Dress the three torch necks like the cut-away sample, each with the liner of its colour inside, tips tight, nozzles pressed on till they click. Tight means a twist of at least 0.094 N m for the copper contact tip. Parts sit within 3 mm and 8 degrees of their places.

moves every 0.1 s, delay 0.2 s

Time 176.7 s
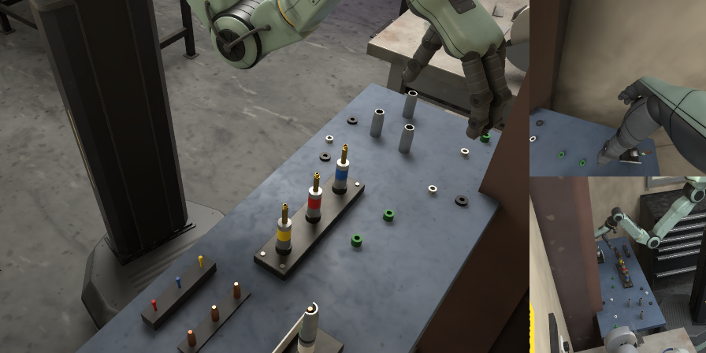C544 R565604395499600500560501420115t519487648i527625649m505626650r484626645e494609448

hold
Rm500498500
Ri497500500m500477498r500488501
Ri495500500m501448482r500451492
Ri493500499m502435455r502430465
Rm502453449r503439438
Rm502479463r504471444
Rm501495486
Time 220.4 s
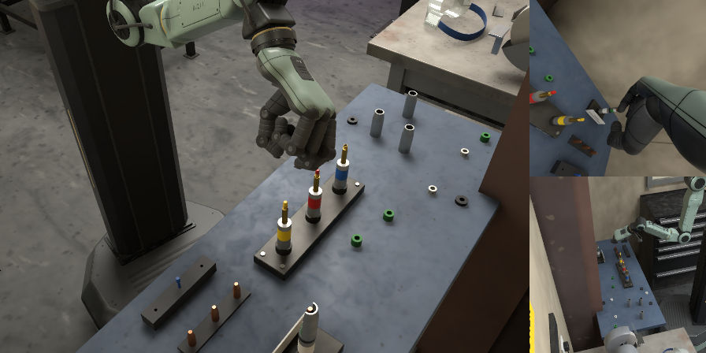C544 R509631389472587460577496436011t522535629i523578631m508552589r487548579e441617479

R499504496515499490500
R498505497514499491500
R498504497513499491500
R498504498511499492500
R498505499509499494500
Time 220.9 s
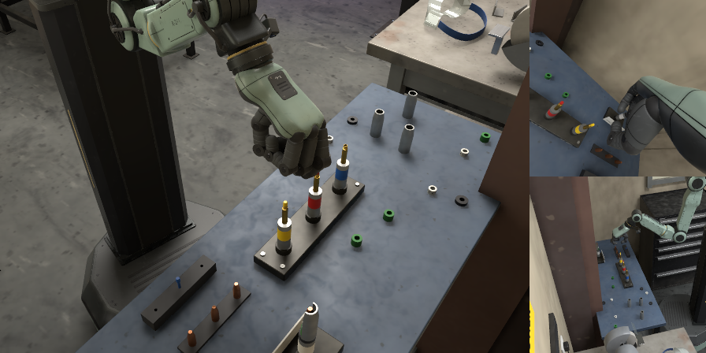C544 R509634388490599486579499438011t522535629i523578631m508552589r487548579e443617473

R500503499505499497500
R500501499502500499500
R500500500
hold
hold
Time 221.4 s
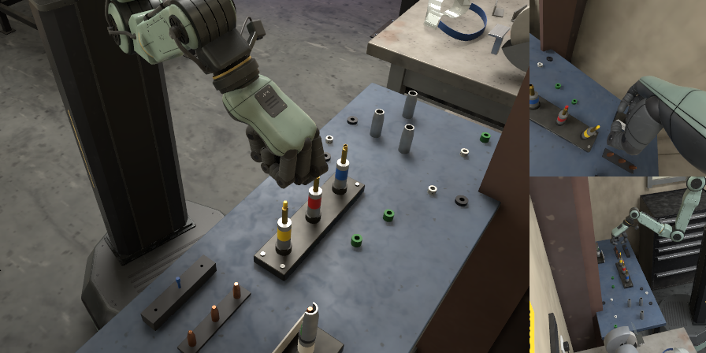C544 R509636388499600500580500440011t522535629i523578631m508552589r487548579e443616469

Rt501497504i499505506
Rt501484516i497519517
Rt500470520i496536518
Rt499463514i498536510
Rt498470504i500527500
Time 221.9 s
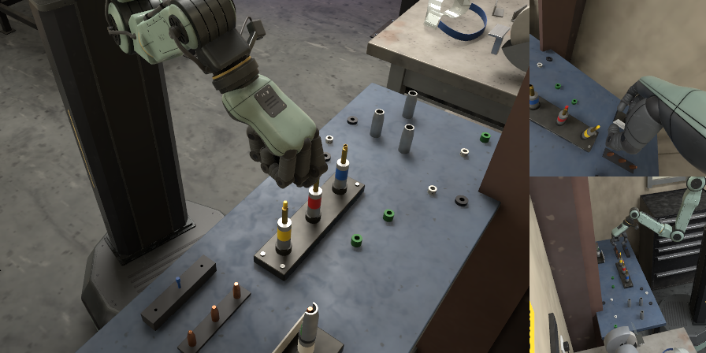C544 R509636388499600500580500439027t523526640i521591644m508552589r487548579e443616469

Rt498482499i501513498
Rt498491498
Ri500501500
hold
hold
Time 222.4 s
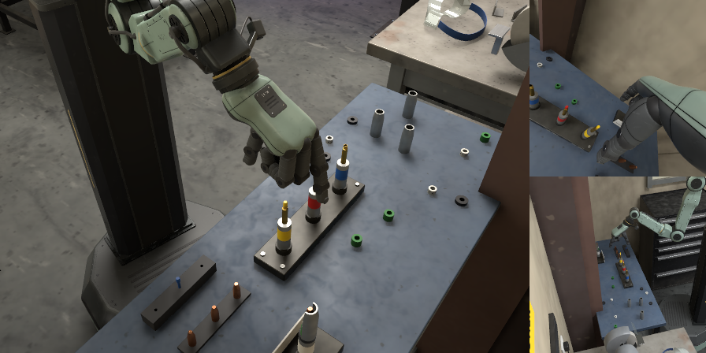C544 R509636388499600500580500439082t520489648i520626648m508552589r487548579e443616469

R487503494t500508501i500490502
R473508488t500512502i500487502
R465517485500501500500t500514501i500485501
R462526484t500512500i500488500
R461533484500501500500t499511500i499489500
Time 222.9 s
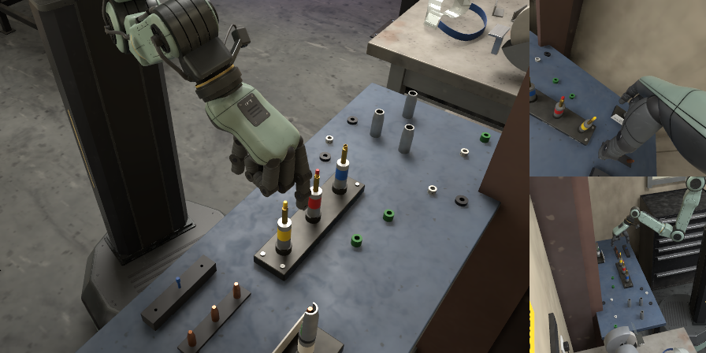C544 R501638385500600500579500439068t520496649i520614650m508552589r487548579e441616470

R462536484t499510500i499490500
R463536484500501501500t500511500i500490500
R463535485500502501500t500511500i500489500
R464534486t500510500i500489500
R466533488499501500500t500510500i500489500
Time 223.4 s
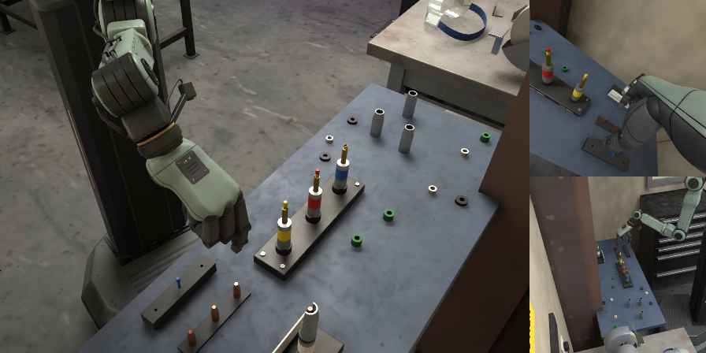C544 R480657376500600501578501438042t519514649i519597650m508552589r487548579e436617472

R474528490t500509500i501489500
R482521493499501501500t500510500i501489500
R491511496t500510500i500495500
Rt500499500
Rt501503499i501494499m500500499r500500499
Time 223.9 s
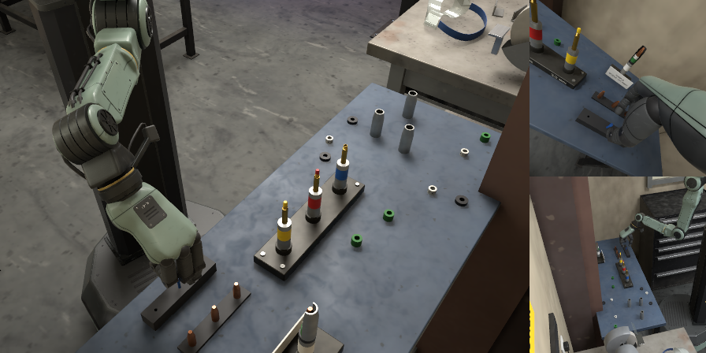C544 R466672370500600500577500436019t519529649i520580650m508552589r487548579e434617471

Rt500501500i500498500m500500501r500500501
Rt500501500i500499500
R500500500t500504499i500497499m500500499r500500499
R499504500t500502500i500501500m500501500r499500500
R499508501t500502500i500498500r500500499
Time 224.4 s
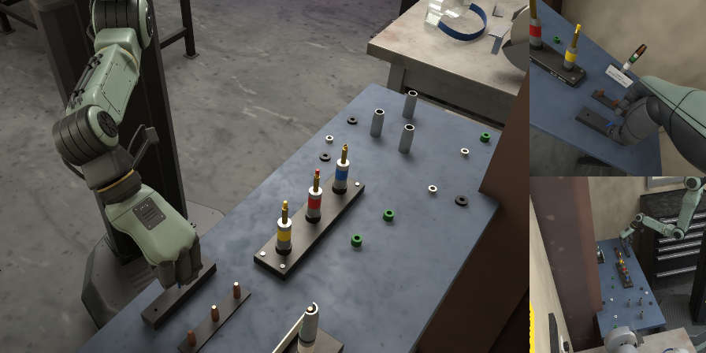C544 R466672370499600500577500436015t520532649i521578650m508552590r487548580e434617471

R499511501t500504499i500496499m500500498r500500498
R499511501t500500501i500500501m500500501r500500501
R500508500t500503500i500498500r500500501
R500504500t500502501i500498501
R500501500t500505500i501495500
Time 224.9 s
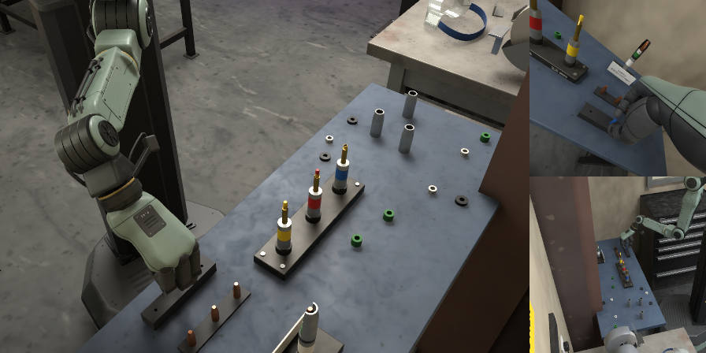C544 R465677370499600500577500436010t520535648i521575650m508553589r486548579e434617471

Rt500505500i501495500
Rt500505500i501494500
Rt499505500i500495500
Rt499504500i500495500
Rt500505500i501495500
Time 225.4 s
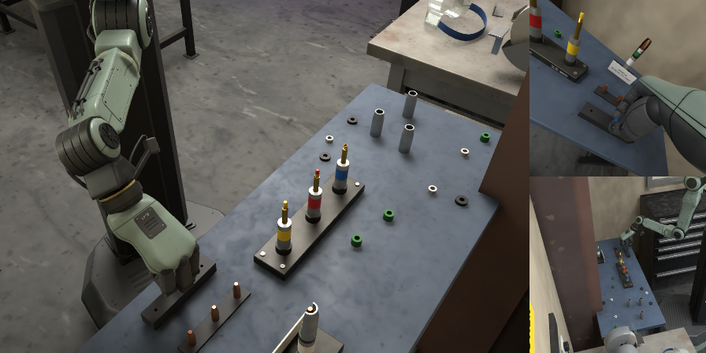C544 R465677370499600500577500436000t520541649i522569650m508553590r486548580e434617471

Rt500501500i500498500
Rt501504499i501495498m500500499r500500499
R500496500t501508497i501491496m500499496r500500497
R500491500t501509497i502490496r500500496
R500485501t501510497m500500496
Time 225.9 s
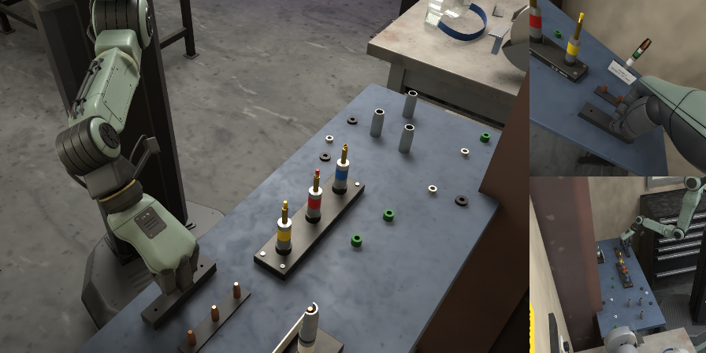C544 R465677370499600500577500436000t519544649i522566651m508553589r486548579e434617471

R500483501m500500496r500500497
R501484501i501491497m500500496r500500497
R501487500m500500496r500500497
R500492500m500500496r500501497
Rm500500496r500501497
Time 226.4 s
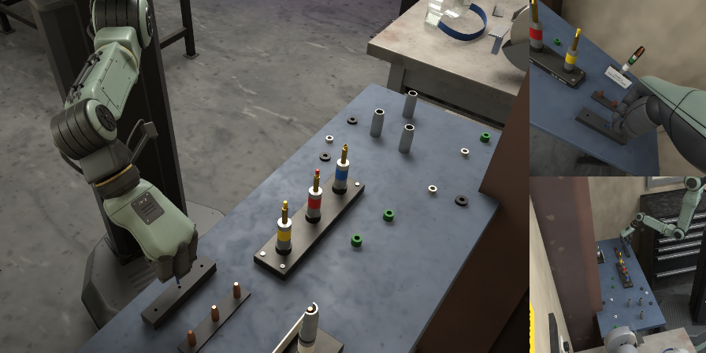C544 R465669371499600499577500436000t519545648i522565650m508552583r486549574e434617472

hold
Rt502509497m500501497r500501497
R502499501
R512495509
R523490519m500501499r500502498
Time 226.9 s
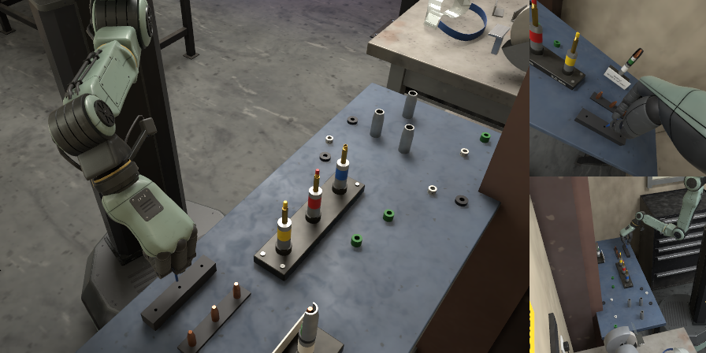C544 R465668371499600500577500436000t519545648i522566650m508553577r486550569e434617472

R533485527
R539482530500499500500
R540482532
R540482532
R540480532
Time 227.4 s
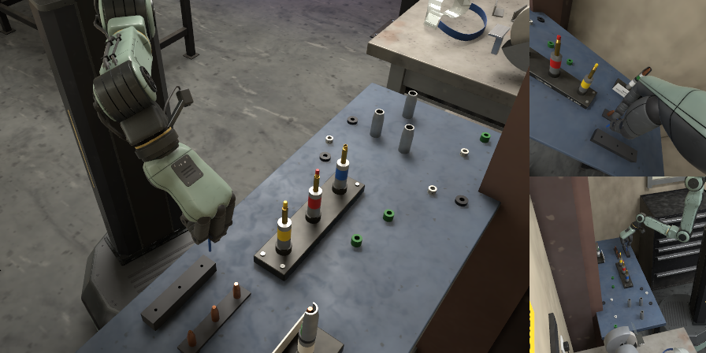C544 R481661383499600499578501437000t519546648i522566650m508554576r486552567e435618480

R541478532
R541480532
R541483532501499499500
R542484532
R542483532
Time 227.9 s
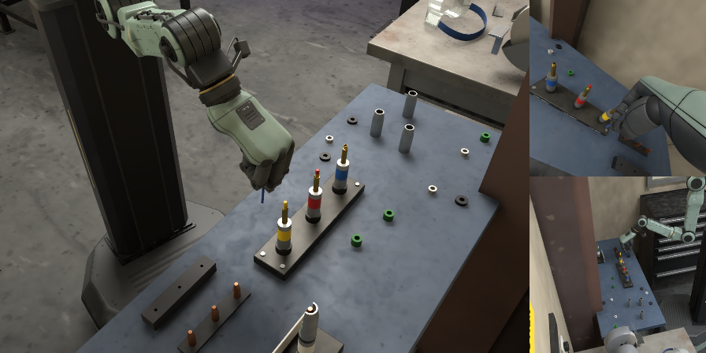C544 R503650401499600499578501437000t519546648i522566650m508554576r486552567e433618486

R542484532
R542486532
R542488531500499499500i501493498
R540491530t500498501i500502501m500498514r500496513
R532498524t500501501i500500501
